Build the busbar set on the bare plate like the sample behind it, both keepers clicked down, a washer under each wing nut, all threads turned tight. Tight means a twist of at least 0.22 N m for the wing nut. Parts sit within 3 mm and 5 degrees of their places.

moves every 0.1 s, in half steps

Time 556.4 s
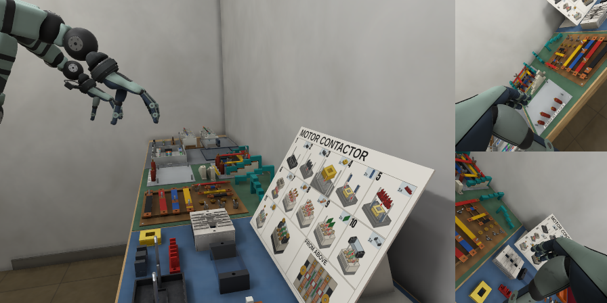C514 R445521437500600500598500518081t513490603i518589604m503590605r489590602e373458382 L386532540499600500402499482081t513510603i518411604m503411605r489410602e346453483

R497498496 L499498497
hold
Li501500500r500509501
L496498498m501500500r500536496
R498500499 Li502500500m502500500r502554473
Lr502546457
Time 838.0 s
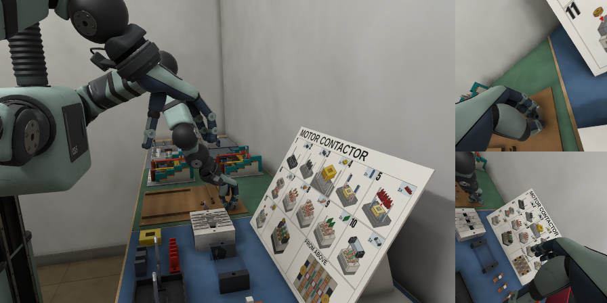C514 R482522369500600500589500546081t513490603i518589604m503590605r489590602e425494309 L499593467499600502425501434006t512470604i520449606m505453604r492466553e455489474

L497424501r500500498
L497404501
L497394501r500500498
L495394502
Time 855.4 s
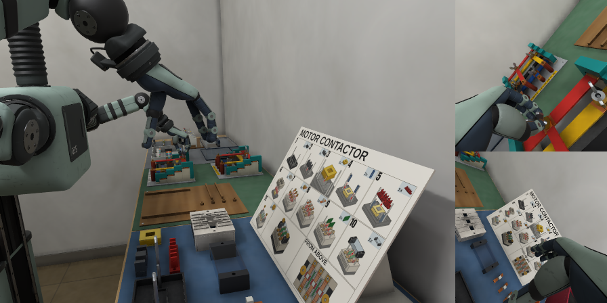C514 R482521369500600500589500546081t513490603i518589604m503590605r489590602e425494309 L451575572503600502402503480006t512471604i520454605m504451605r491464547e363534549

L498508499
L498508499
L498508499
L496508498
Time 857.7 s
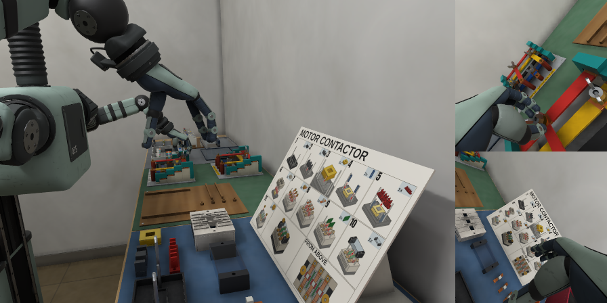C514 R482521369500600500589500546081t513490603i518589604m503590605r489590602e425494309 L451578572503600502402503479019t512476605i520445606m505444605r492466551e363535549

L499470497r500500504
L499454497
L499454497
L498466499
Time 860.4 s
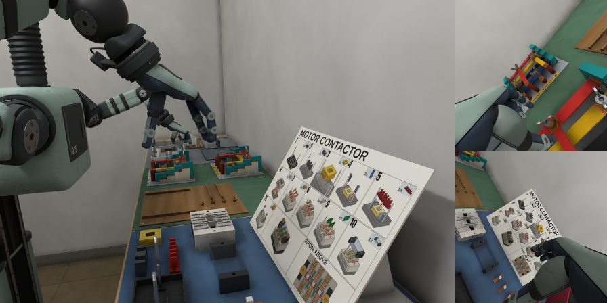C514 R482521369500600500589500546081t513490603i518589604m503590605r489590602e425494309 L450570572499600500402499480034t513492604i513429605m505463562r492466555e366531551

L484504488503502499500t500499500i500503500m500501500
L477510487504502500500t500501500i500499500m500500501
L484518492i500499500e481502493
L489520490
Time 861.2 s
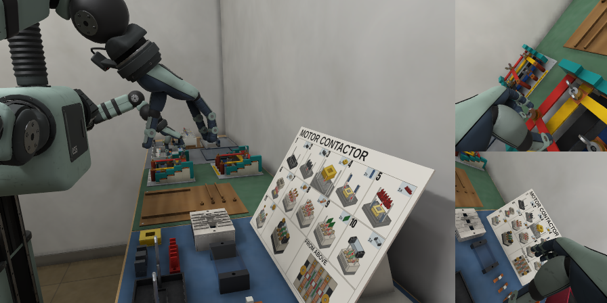C514 R482521369500600500589500546081t513490603i518589604m503590605r489590602e425494309 L443574567500600502402500481033t513491604i513427605m505463563r492466555e357535547

L463498527i500503500e477488492
L480498542i499505500e495480502
L505500546i499506500e516480512
L527500537i498504500
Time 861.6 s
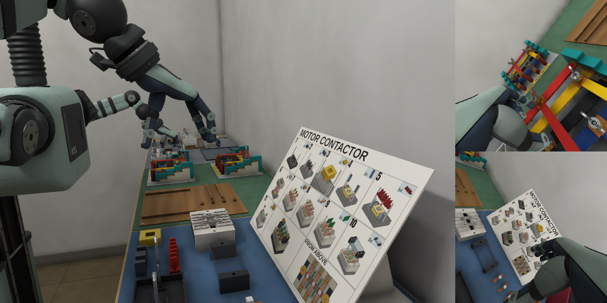C514 R482521369500600500589500546081t513490603i518589604m503590605r489590602e425494309 L439574573499600502402500481031t513491604i513432605m505463563r492466555e355531547

L543500516
L545500493i499497500
L535498468i500495500
L515498454i500495500
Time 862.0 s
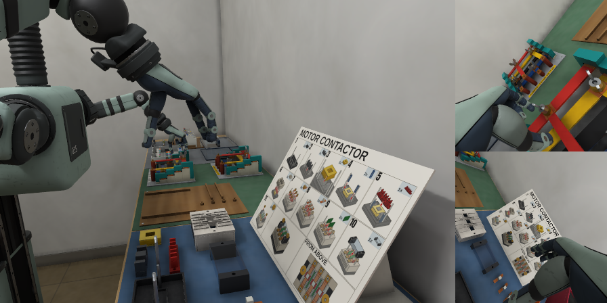C514 R482521370500600500589500546081t513490603i518589604m503590605r489590602e425493309 L447574574499600502402500481030t513491604i512435605m505463563r492466555e361529550

L491498454i501495500
L469498463500502500500i501496500
L454498480
L453498502i502502500
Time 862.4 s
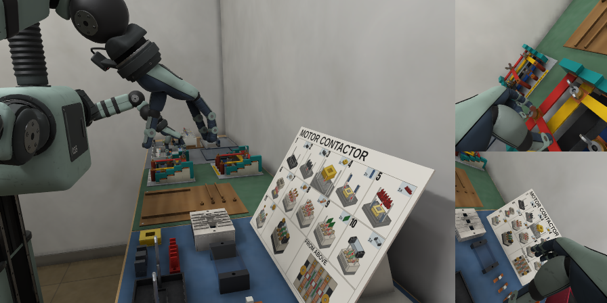C514 R482521369500600500589500546081t513490603i518589604m503590605r489590602e425494309 L443574567500600502402500481035t513491604i512424605m505463563r492466555e356531547

L462500524i502506501
L481500540i501508501
L504500544i499509500
L524502538i498510500
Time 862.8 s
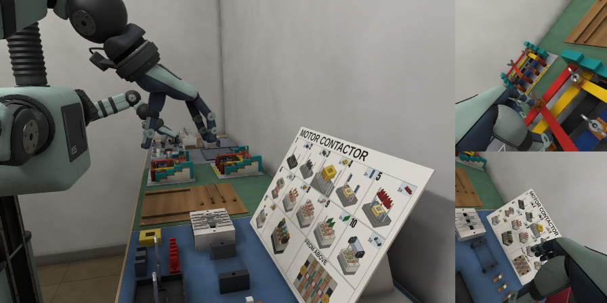C514 R482521368500600500589500546081t513490603i518589604m503590605r489590602e425494309 L440574572500600501401500483034t513491604i517426606m505463563r492466555e356531547

L537504524i497509499
L539504507i495505500
L528504487i495498500
L515502469i496492501
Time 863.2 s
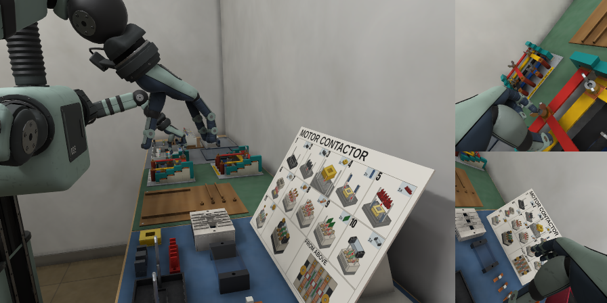C514 R482521369500600500589500546081t513490603i518589604m503590605r489590602e425494309 L447574573499600501402500482028t513491604i514438605m505463563r492466555e361528550

L492500461i497493500
L470498466i499495500
L455496483i500497500
L454498505i501499500
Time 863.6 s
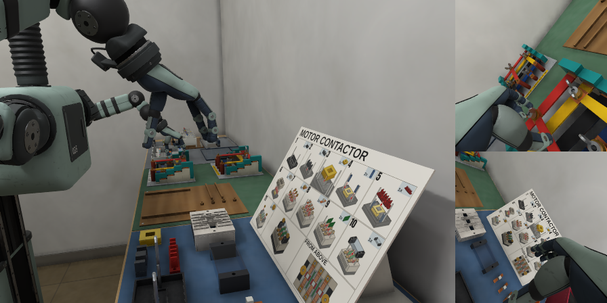C514 R482521369500600500589500546081t513490603i518589604m503590605r489590602e425494309 L443574567500600502402500481033t513491604i512427605m505463563r492466555e356531547

L463500527i501504500
L483500541i501505500
L505500545i500506500
L527500537
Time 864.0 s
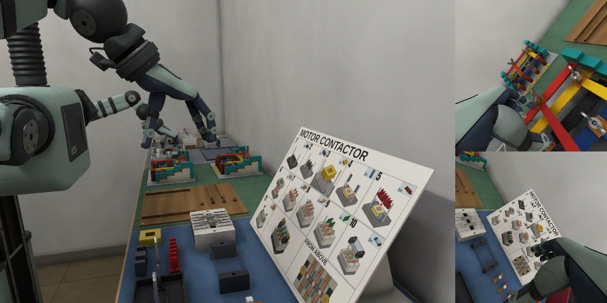C514 R482521369500600500589500546081t513490603i518589604m503590605r489590602e425494309 L439574573499600502402500482031t513491604i514432605m505463563r492466555e356531547

L541500515i499500500
L544500492
L535500468i499495500
L517498455i499494500
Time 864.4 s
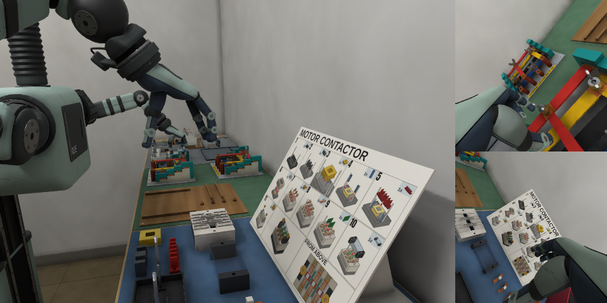C514 R482521369500600500589500546081t513490603i518589604m503590605r489590602e425494309 L447575573499600501402499481030t513491604i512435605m505463563r492466555e361528550

L491498454i500494500
L470498461i501495500
L454498480
L452498504i502502501
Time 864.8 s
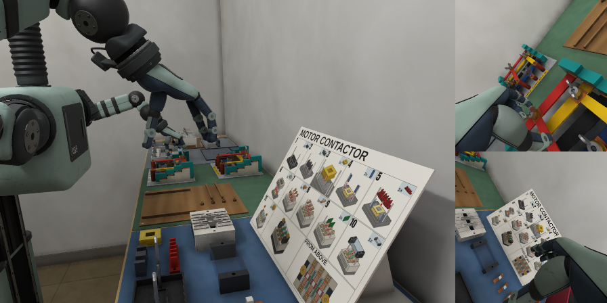C514 R482521369500600500589500546081t513490603i518589604m503590605r489590602e425494309 L443575567499600502402500481035t513491604i512424605m505463563r492466555e356531547

L463500527i501506501
L483500541i500508501
L505500545i499510500
L524500538502498501500i499511500
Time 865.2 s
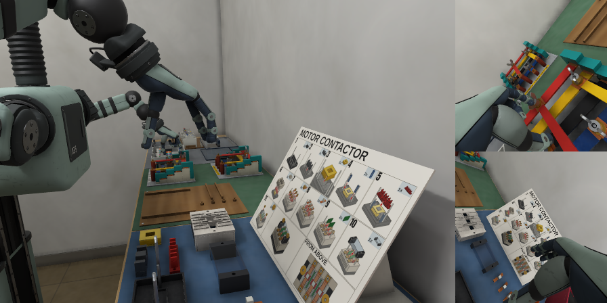C514 R482521368500600500589500546081t513490603i518589604m503590605r489590602e425494309 L440574572500600501401500483034t513491604i517426606m505463563r492466555e356531547

L537502524i497509500
L539504507i495505500
L530504488i495499500
L514502467i496498499
